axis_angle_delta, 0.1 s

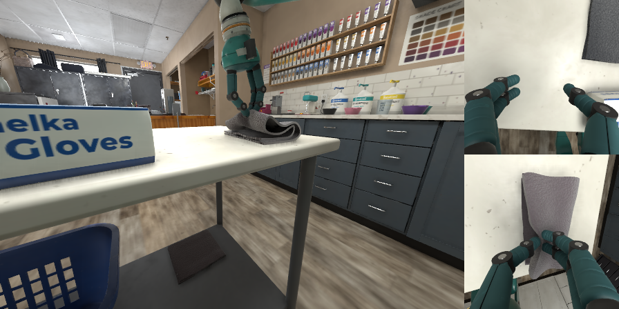R 470 -312 922, -1 -24 -97, -5 -97 24, 1, tips 0 -10 147, 12 8 148, -12 7 148. L 499 290 972, 30 0 -95, 1 -100 0, 70, tips 0 44 146, 12 -42 147, -12 -43 147. Head -34 14. Camera 166 -53 907, 80 -55 -25, -56 -83 0

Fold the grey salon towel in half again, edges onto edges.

right position: 0.1 0.7 0.2; rotation: 0.02 -0.25 0.97 0.2; gripper: 0.0; thumb: 0.0 1.3 -0.6; index: 0.0 -1.1 -0.5; middle: 0.0 -1.0 -0.5
left position: 0.0 0.0 0.0; gripper: 7.0; thumb: 0.0 0.0 0.0; index: 0.0 0.0 0.0; middle: 0.0 0.0 0.0
